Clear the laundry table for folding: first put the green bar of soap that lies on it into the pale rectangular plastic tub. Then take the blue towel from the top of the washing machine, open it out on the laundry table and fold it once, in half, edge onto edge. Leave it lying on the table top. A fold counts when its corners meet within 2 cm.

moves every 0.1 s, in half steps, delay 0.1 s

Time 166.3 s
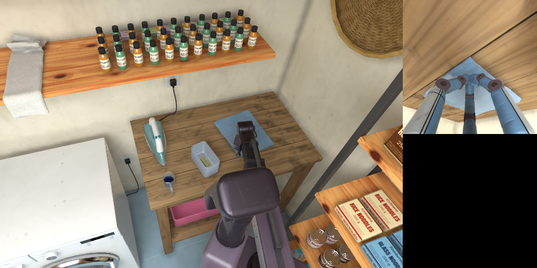C551 R572800468510597524434489574002t500492647i506504648m490506648e568741428

hold
hold
hold
hold
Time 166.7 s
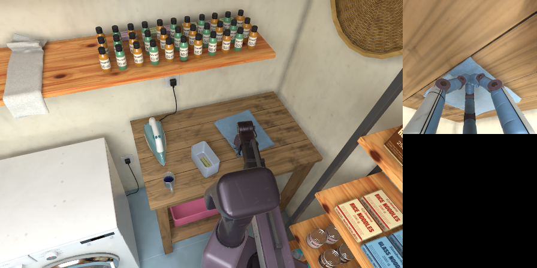C551 R572800468510597524434489574002t500492647i506504648m490506648e568741428

hold
hold
hold
hold
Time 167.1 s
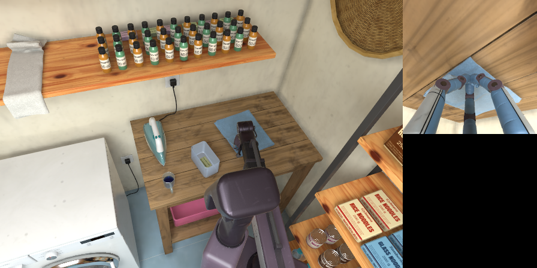C551 R572800468510597524434489574002t500492647i506504648m490506648e568741428

hold
hold
hold
hold
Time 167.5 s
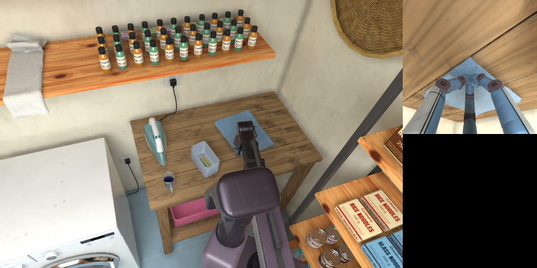C551 R572800468510597524434489574002t500492647i506504648m490506648e568741428

hold
hold
hold
hold
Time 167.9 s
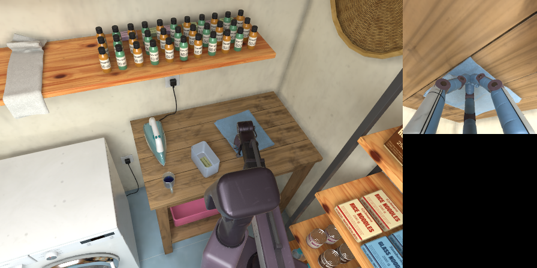C551 R572800468510597524434489574002t500492647i506504648m490506648e568741428

hold
hold
hold
hold
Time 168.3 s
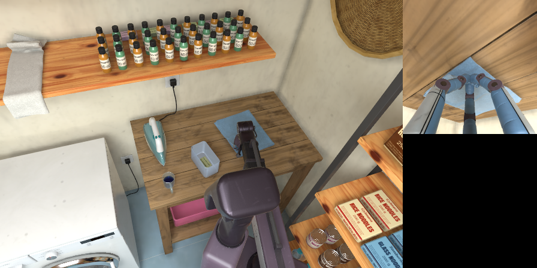C551 R572800468510597524434489574002t500492647i506505648m490506648e568741428

hold
hold
hold
hold
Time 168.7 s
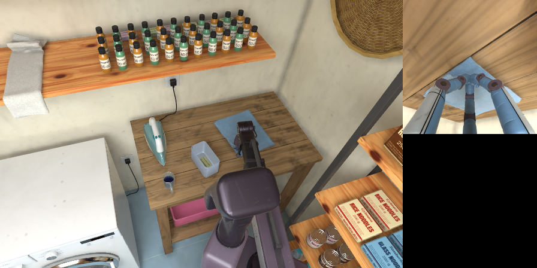C551 R572800468510597524434489574002t500492647i506505648m490506648e568741428

hold
hold
hold
hold
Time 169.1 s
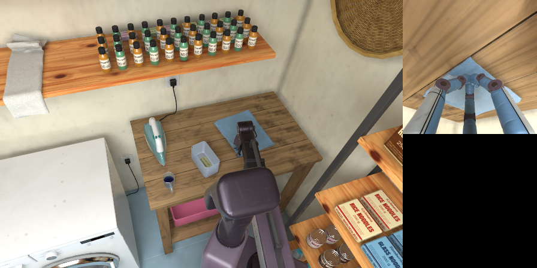C551 R572800468510597524434489574002t500492647i506505648m490506648e568741428

hold
hold
hold
hold
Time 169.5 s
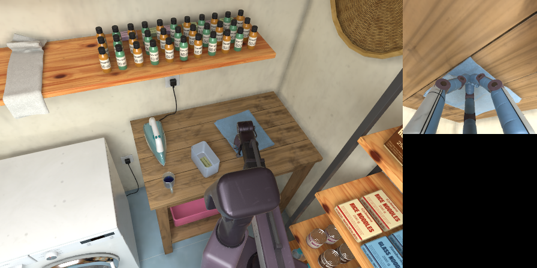C551 R572800468510597524434489574002t500492647i506505648m490506648e568741428

hold
hold
hold
hold
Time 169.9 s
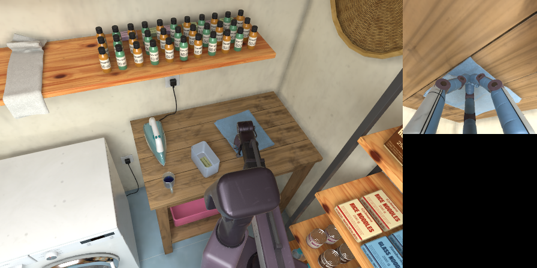C551 R572800468510597524434489574002t500492647i506505648m490506648e568741428

hold
hold
hold
hold
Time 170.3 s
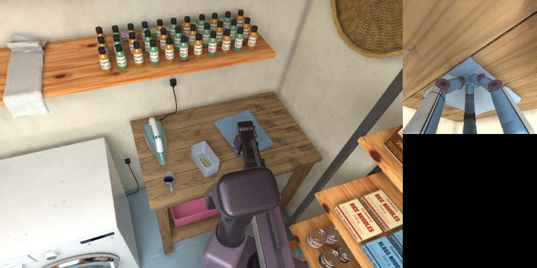C551 R572800468510597524434489574002t500492647i506505648m490506648e568741428

hold
hold
hold
hold
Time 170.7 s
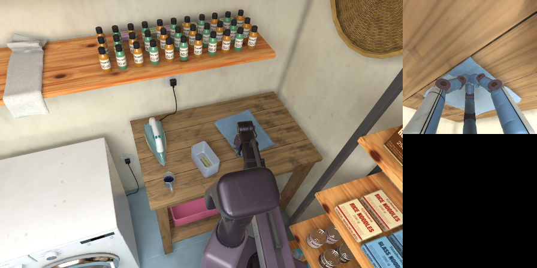C551 R572800468510597524434489574002t500492647i506505648m490506648e568741428

hold
hold
hold
hold
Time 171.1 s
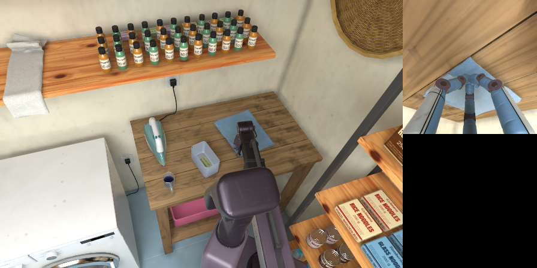C551 R572800468510597524434489574002t500492647i506505648m490506648e568741428

hold
hold
hold
hold
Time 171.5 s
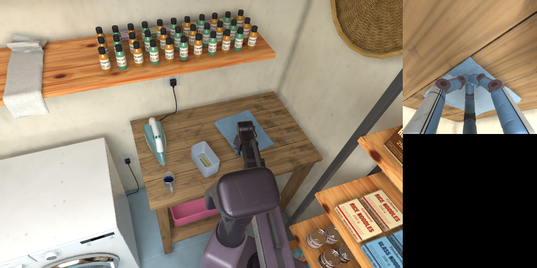C551 R572800468510597524434489574002t500492647i506505648m490506648e568741428

hold
hold
hold
hold
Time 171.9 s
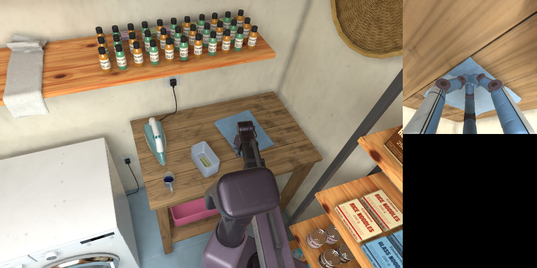C551 R572800468510597524434489574002t500492647i506505648m490506648e568741428

hold
hold
hold
hold
